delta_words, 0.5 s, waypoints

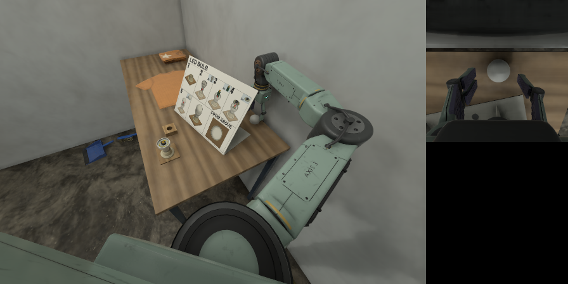R 222 481 583, 8 100 4, 45 0 -89, 82. Base. Camera 542, 0 78 63, 100 0 0

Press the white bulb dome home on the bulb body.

R right 4 down 32 near 2 close 12 B500500500
